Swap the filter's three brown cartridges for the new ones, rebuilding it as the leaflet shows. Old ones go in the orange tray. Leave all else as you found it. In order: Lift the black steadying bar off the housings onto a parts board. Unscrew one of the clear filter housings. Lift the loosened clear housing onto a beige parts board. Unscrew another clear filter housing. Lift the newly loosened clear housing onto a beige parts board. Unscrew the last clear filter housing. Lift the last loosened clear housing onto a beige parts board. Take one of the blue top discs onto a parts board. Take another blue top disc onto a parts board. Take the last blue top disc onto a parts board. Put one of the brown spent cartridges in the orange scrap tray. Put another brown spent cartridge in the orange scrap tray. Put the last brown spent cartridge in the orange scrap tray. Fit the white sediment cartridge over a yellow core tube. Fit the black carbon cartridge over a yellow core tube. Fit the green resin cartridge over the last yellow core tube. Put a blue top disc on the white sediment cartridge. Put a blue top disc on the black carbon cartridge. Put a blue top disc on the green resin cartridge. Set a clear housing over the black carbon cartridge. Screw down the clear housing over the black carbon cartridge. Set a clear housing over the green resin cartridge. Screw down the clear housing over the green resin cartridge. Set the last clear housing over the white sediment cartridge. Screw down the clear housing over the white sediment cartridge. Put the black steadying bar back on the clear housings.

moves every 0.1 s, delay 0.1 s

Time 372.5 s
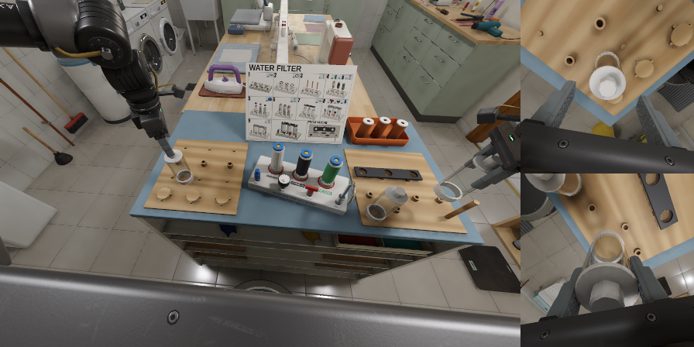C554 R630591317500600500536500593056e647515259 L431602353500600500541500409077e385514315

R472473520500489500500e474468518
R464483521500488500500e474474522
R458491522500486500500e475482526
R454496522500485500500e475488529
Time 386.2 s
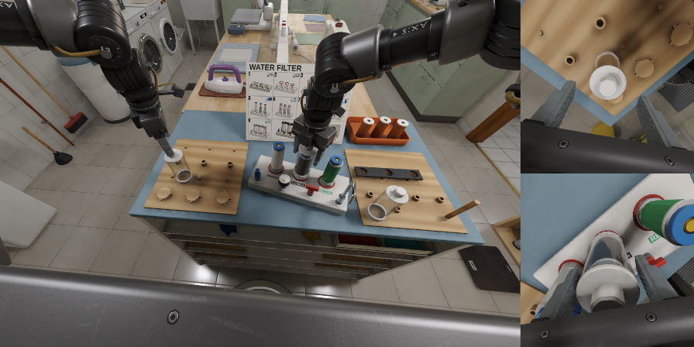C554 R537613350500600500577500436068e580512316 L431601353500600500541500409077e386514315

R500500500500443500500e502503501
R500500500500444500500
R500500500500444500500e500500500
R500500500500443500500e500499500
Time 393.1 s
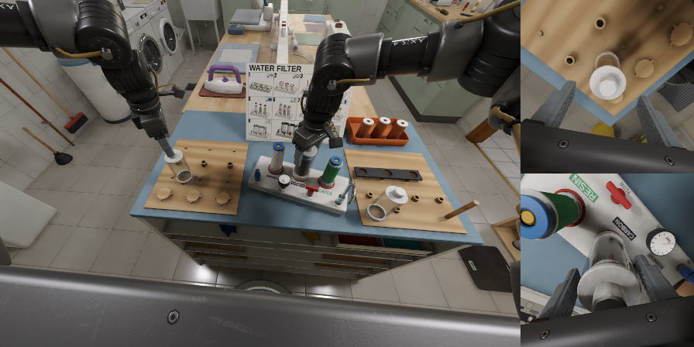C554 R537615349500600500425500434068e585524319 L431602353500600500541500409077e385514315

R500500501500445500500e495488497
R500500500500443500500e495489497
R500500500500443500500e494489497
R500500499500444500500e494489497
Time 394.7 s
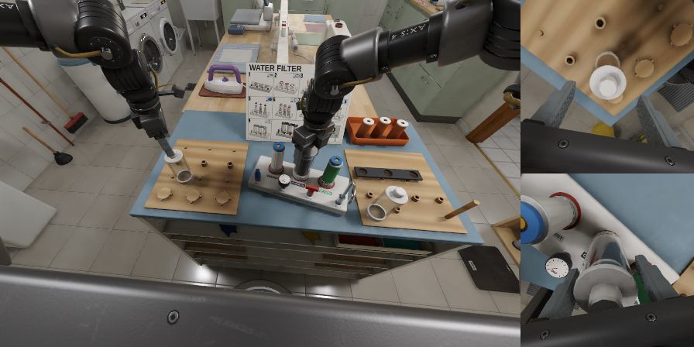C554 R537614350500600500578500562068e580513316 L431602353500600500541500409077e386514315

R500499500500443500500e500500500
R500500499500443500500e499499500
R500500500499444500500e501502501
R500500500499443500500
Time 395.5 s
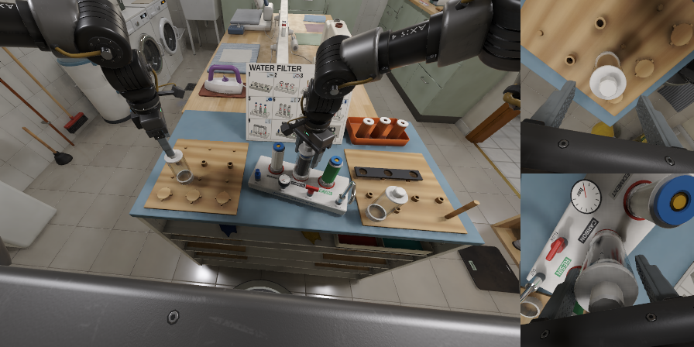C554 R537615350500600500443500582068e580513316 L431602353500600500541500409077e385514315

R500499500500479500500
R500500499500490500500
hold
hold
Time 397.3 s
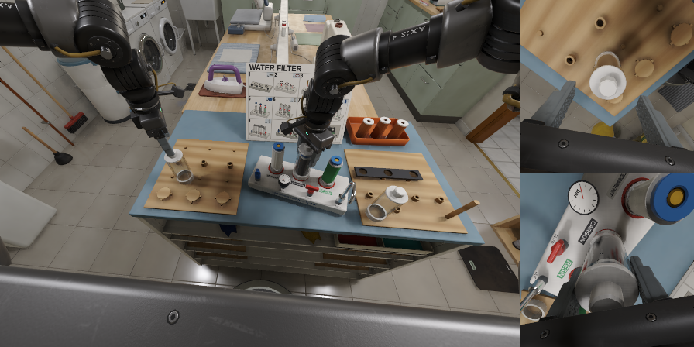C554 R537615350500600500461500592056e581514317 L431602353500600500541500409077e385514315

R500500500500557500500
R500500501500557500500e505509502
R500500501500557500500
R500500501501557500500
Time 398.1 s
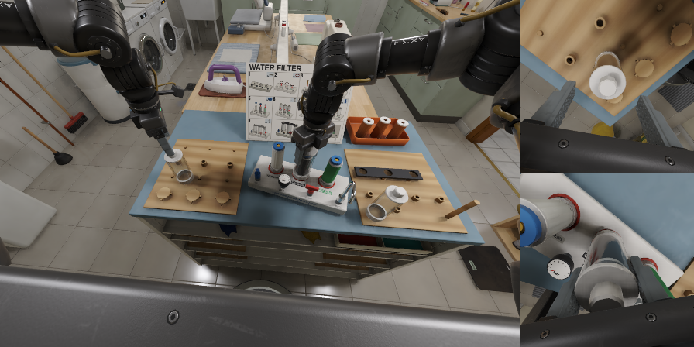C554 R537615349500600500591500541056e585523319 L431601353500600500541500409077e385514315

R501500502500557500500e500499500
R501500502500557500500e499497500
R501500502500557500500e499499500
R501500502500557500500e500501500
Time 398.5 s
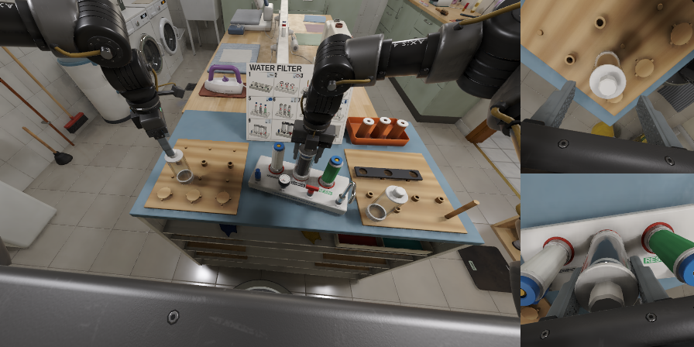C554 R537615349500600500594500465056e586524319 L431602353500600500541500409077e386514315

R502500502500557500500e500499499
R502500502500557500500e501500500
R502500501500557500500e501500500
R502500501500557500500e501499500
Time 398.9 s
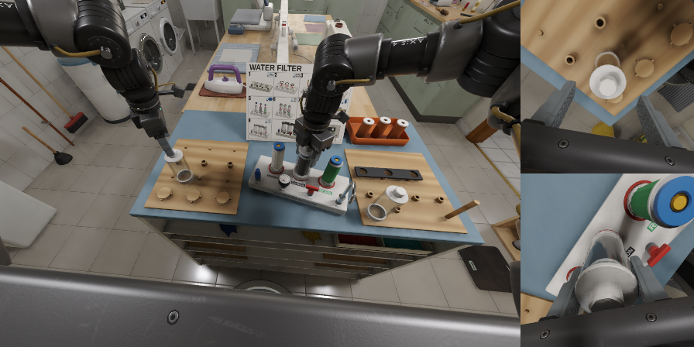C554 R537615350500600500542500409056e586524319 L431602353500600500541500409077e386514315

R502500501500557500500e501500500
R502500501500557500500e500498499
R502500501500557500500e501500499
R502500500500555500500e502501500
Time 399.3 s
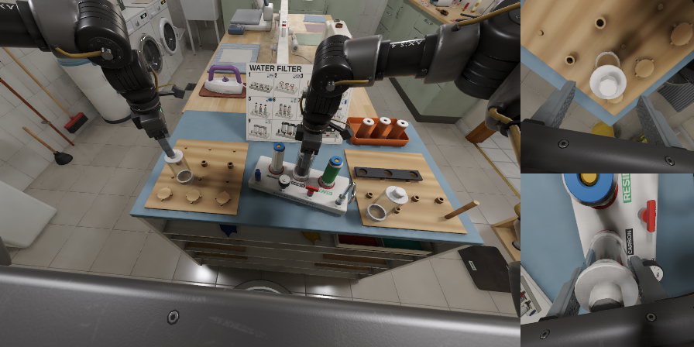C554 R537615350500600500466500406056e585524319 L431602353500600500541500409077e386514315

R502500500500551500500e501498500
R502500500500543500500e501498500
R502500500500532500500e501501500
R502500500500521500500
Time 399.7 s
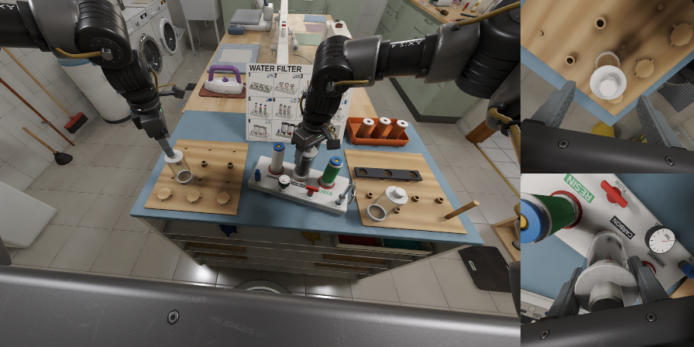C554 R537616350500600500414500449056e585524319 L431602353500600500541500409077e386515315

hold
R502499500500503500500
hold
hold
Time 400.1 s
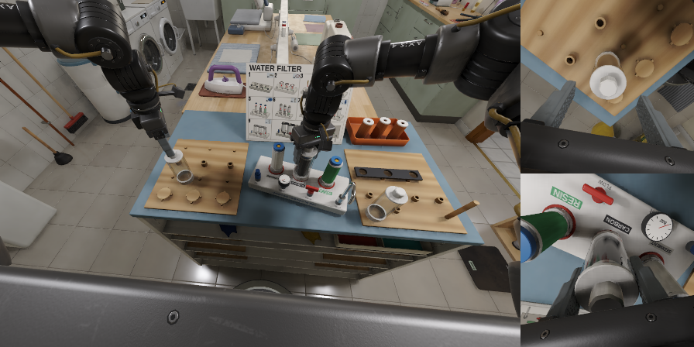C554 R537615350500600500406500467056e586525319 L431602353500600500541500409077e386514315

R502499500500499500514
R502499500500499500512
hold
R500500499500500500500
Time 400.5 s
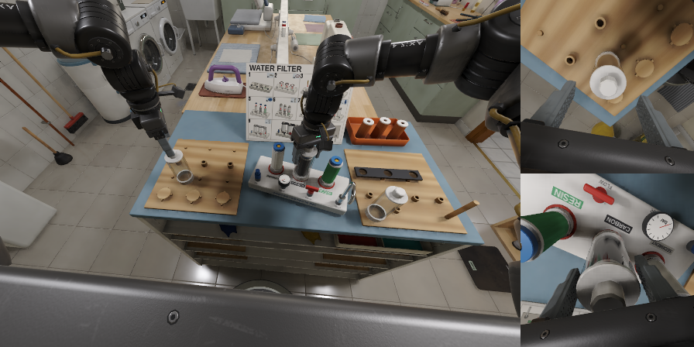C554 R537615350500600500406500467070e586525319 L431602353500600500541500409077e386514315

R499500499500499500500
R499500500500492500500
R500500500500482500500
R500500500500471500500
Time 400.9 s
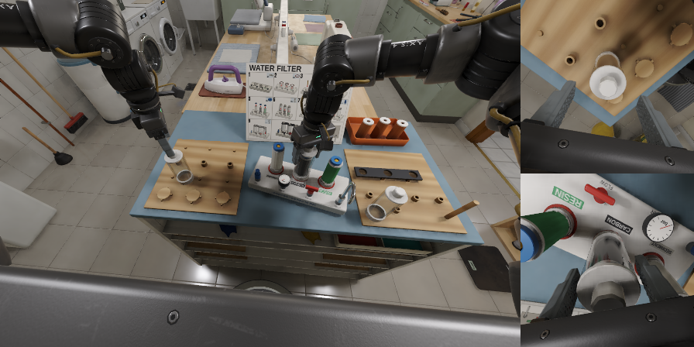C554 R537615350500600500407500463068e586525319 L431602353500600500541500409077e386514315

R500500499500462500500
R500500499500455500500e496490497
R500500500500450500500e495488497
R500499500500447500500e494488497
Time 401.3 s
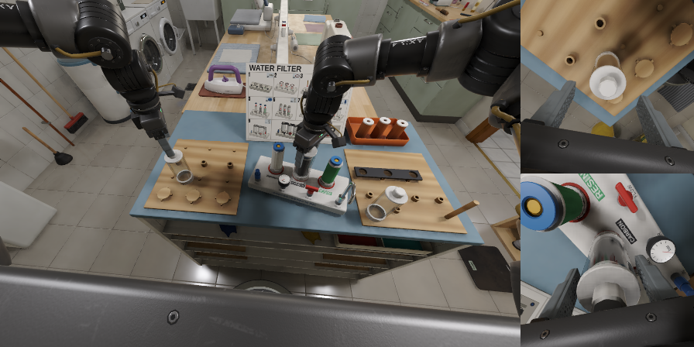C554 R537615349500600500435500424068e585522319 L431602353500600500541500409077e385514315

R500500500500447500500e495489498
R500500500500446500500e495489497
R500500500500446500500e494489497
R500500500500446500500e494490497
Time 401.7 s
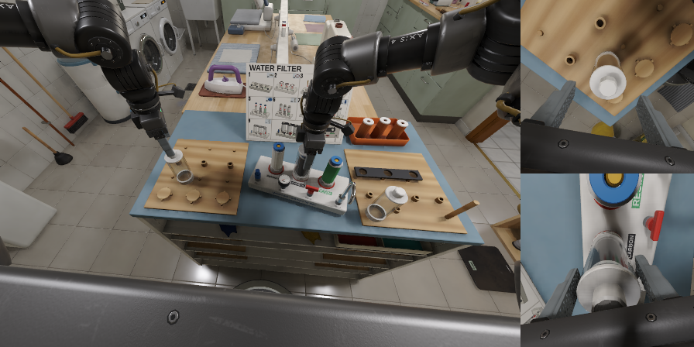C554 R537615350500600500502500400068e582518318 L431602353500600500541500409077e385514315

R500499500500447500500e494489497
R500500499500447500500e494490497
R500500499500447500500e498496498
R501500500500446500500e500498499
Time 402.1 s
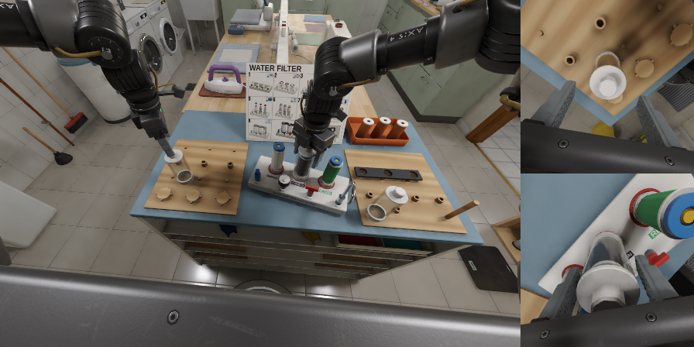C554 R537615350500600500568500427068e580514317 L431602353500600500541500409077e386514315

R500499500500447500500e501500500
R500499500500447500500e501500500
R500500500500447500500e502502501
R501500500500447500500e501501500
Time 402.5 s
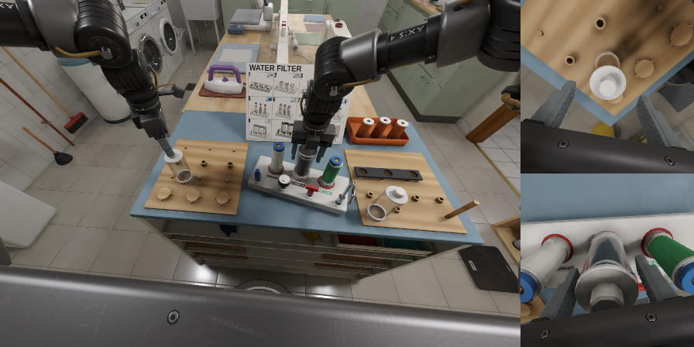C554 R537615350500600500600500492068e579513316 L431602353500600500541500409077e385514315

R500500500500447500500e500499499
R500500500500446500500e500501500
R500499500500447500500
R500500500500451500500e501501501
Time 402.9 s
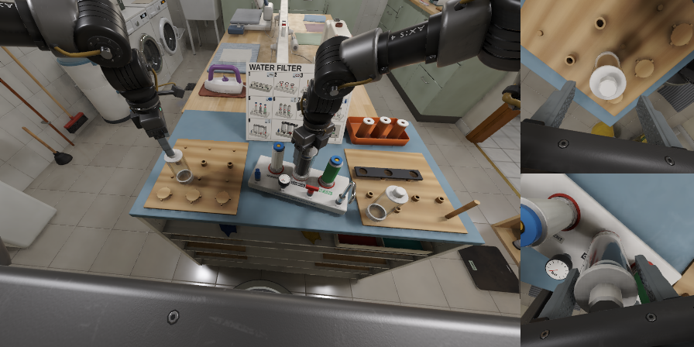C554 R537615350500600500579500561068e580513316 L431602353500600500541500409077e385514315

R500500500500456500500e501502501
R500500500500464500500
R501500500500474500500
R500500499500486500500
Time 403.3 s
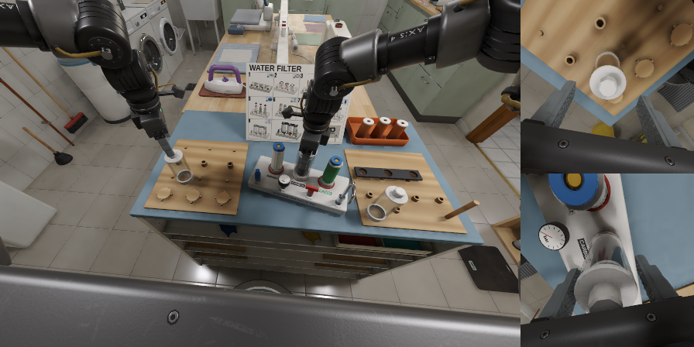C554 R537615350500600500530500595068e580514316 L431602353500600500541500409077e385514315

hold
hold
hold
R500500500500500500460
R500500500500500500460
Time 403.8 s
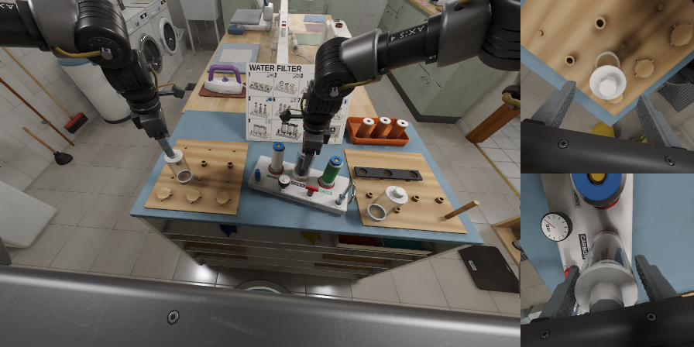C554 R537615350500600500518500598068e580513316 L431602353500600500541500409077e385514315

R500500500500500500460
R500500500500500500460
R500500501500500500460
R500500501500500500490
R500500501500503500490
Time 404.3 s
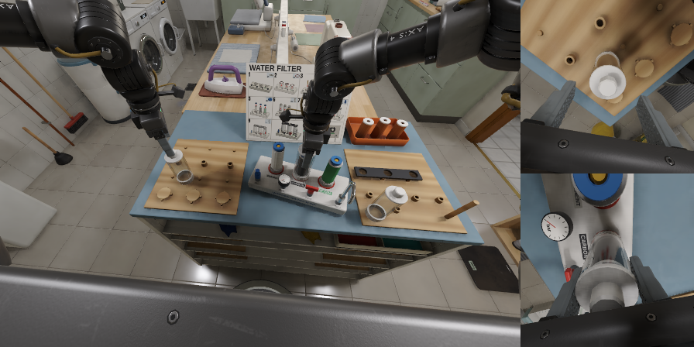C554 R537615350500600500518500598055e579513316 L431602353500600500541500409077e385514315

R500500501500507500490
R500500501500513500500
R500500501500518500500
R500500501500524500500
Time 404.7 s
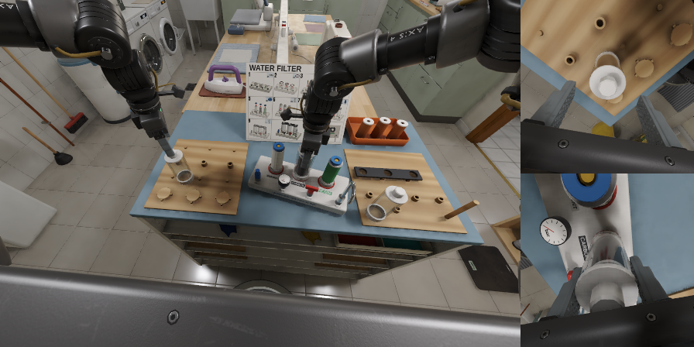C554 R537615350500600500529500596055e580514317 L431602353500600500541500409077e385514315

R501500501500528500500
R501500501500530500500
R501500501500530500500
R501500501500530500500
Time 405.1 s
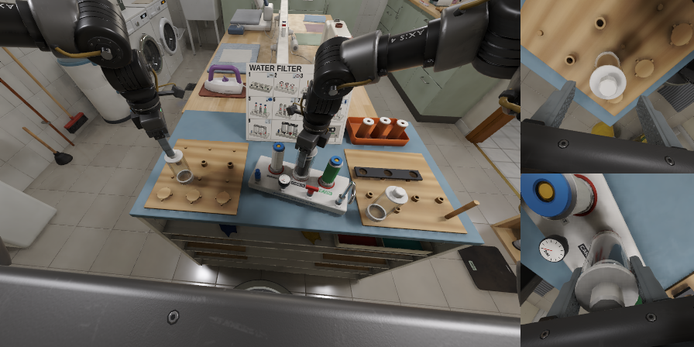C554 R537615349500600500562500578055e581516317 L431602353500600500541500409077e386514315

R501500501500530500500
R501500501500531500500e502504501
R501500501500531500500e502503500
R501500501500531500500
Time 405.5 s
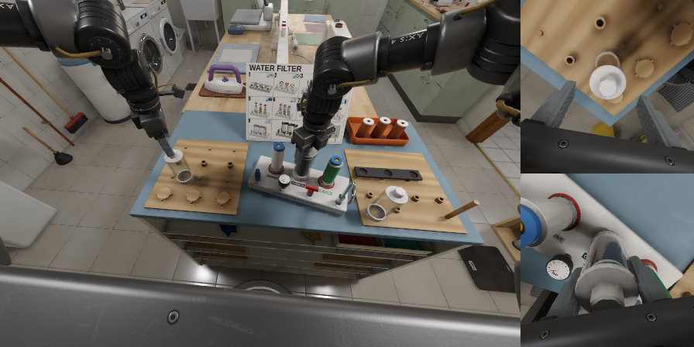C554 R537615349500600500588500547055e583518318 L431602353500600500541500409077e385514315

R501500501500530500500
R501500501500531500500
R501500501500531500500
R501500501500530500500
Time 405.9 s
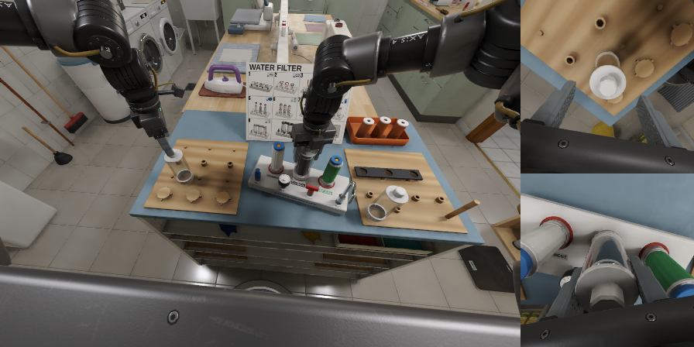C554 R537615349500600500600500508055e584520318 L431601353500600500541500409077e386514315

R501500501500530500500
R501500501500531500500
R501500501500531500500
R501500501501531500500
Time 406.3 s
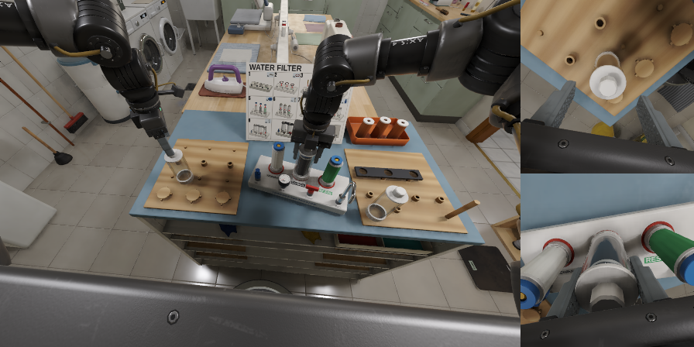C554 R537615349500600500595500467055e585523319 L431601353500600500541500409077e386514315

R501500501501530500500e502503501
R501500501500530500500e501502501
R501500501500530500500e499497499
R501500501500531500500e499496499
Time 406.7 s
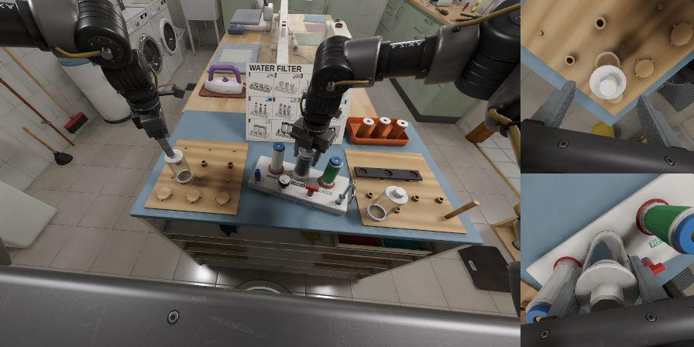C554 R537616349500600500574500432055e586525319 L431602353500600500541500409077e386514315

R501500501500530500500e500498499
R501500501500530500500
R501500501500530500500
R501500501500530500500e502501500
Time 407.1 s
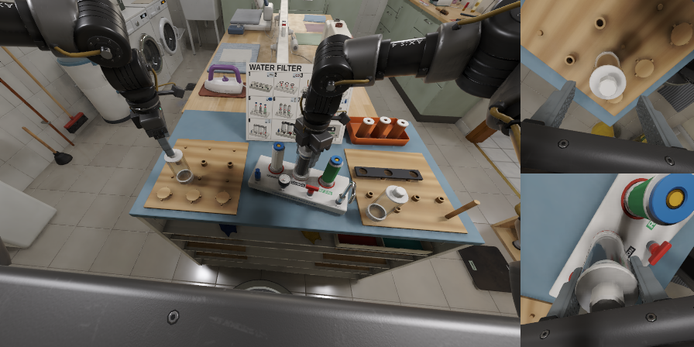C554 R537615350500600500541500409055e585524319 L431601353500600500541500409077e386514315

R501500501500530500500e500496499
R501500501500530500500e500497499
R501500501500531500500e502501500
R501500501500531500500e502504501
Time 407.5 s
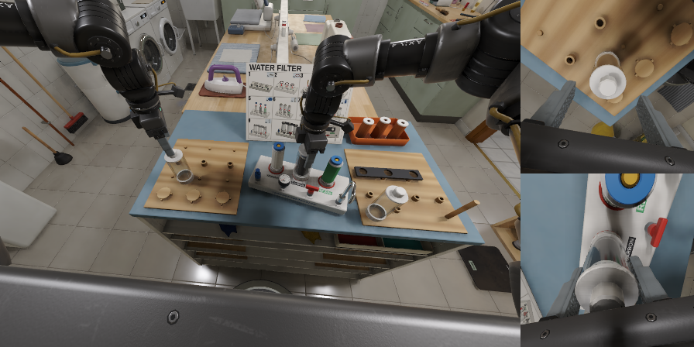C554 R537615350500600500501500400055e585524319 L431601353500600500541500409077e386514315

R501500501500530500500e501499500
R501500501500530500500e499496499
R501500501500530500500e500498499
R501500501501531500500e502503500
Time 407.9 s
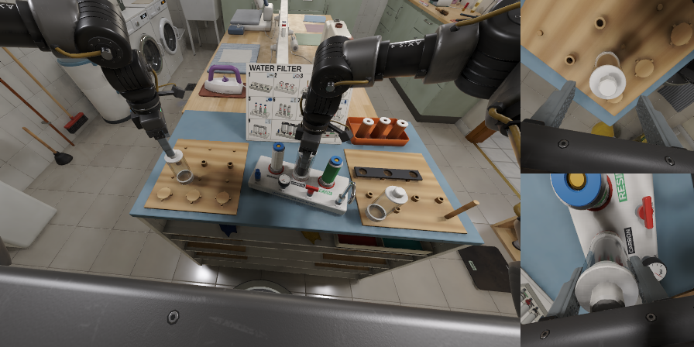C554 R537616350500600500462500408056e585524319 L431602353500600500541500409077e386514315

R500500500500497500500
hold
hold
hold
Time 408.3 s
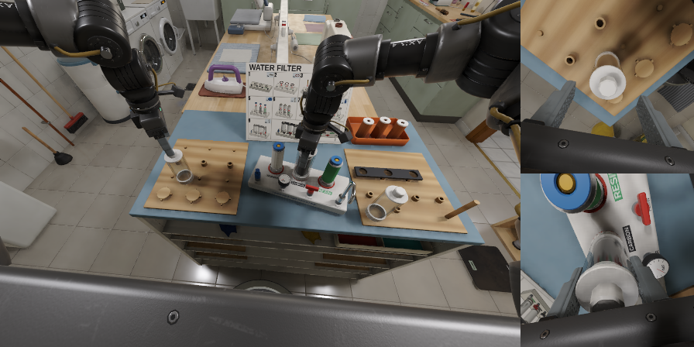C554 R537615350500600500458500409056e585524319 L431601353500600500541500409077e385514315

hold
R500501500500497500517
hold
hold
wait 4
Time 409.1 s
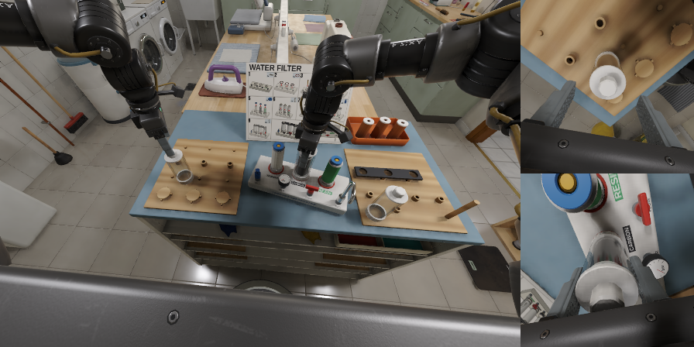C554 R537615350500600500458500409059e585524319 L431602353500600500541500409077e385514315

hold
hold
hold
hold
hold
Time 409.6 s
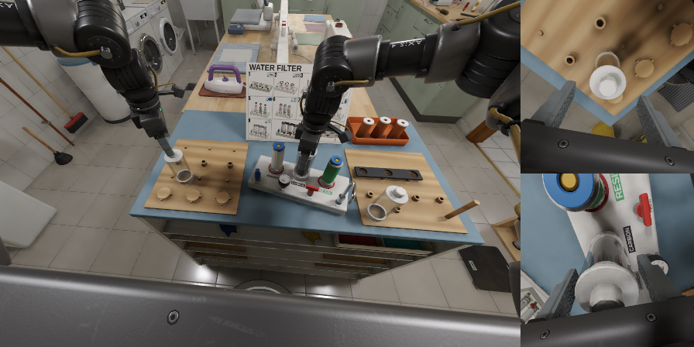C554 R537616349500600500460500408072e585524319 L431601353500600500541500409077e385514315

R500495500500499500500
R500490500500497500504
R500482500500494500500
R501475500500490500500
R502467499500484500500
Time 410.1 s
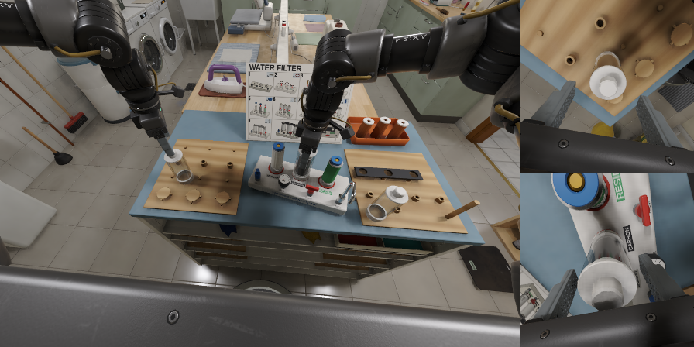C554 R537612349500600500464500407076e585522318 L431602353500600500541500409077e385514315

R505465497500478500500
R509468495500470500500e508472486
R514474492500464500500e512474485
R520483489500460500500e517479485
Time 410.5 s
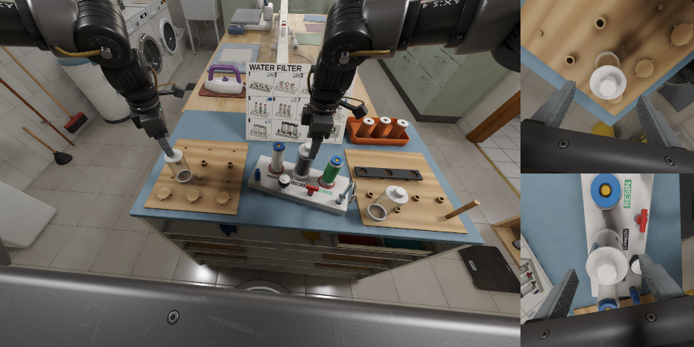C554 R539599349500600500492500400076e587512314 L431602353500600500541500409077e386514315

R524490486500459500500
R527496485499458500500
R528497484499458500500
R528499484500458500500
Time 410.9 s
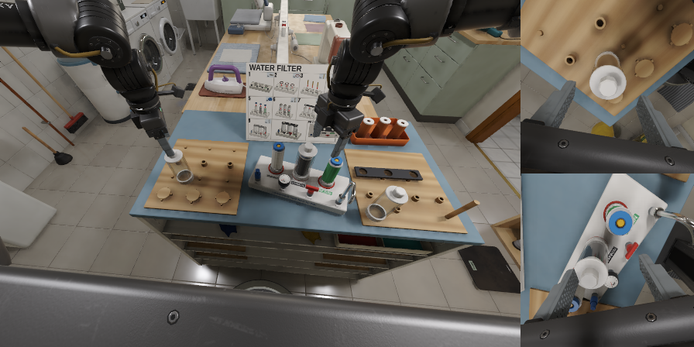C554 R547594344500600500547500412077e595505308 L431602353500600500541500409077e385514315

R528499483500457500500e525491483
R528499483500457500500e524491482
R528498483500458500500
R528499483500458500500
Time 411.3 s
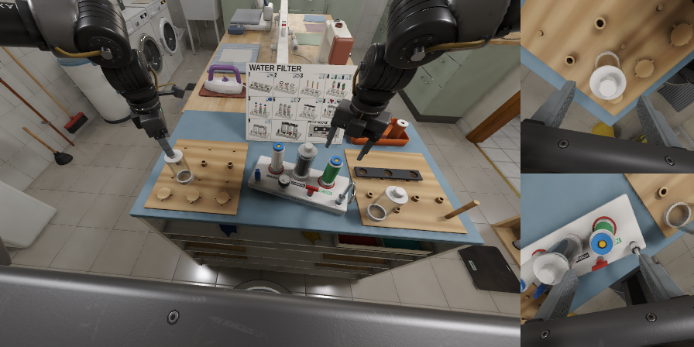C554 R558594337500600500588500452077e605502302 L431602353500600500541500409077e385514315

R528500484500457500500
R528501485500457500500
R528502485500458500500e521497481
R528502484500458500500e523501481
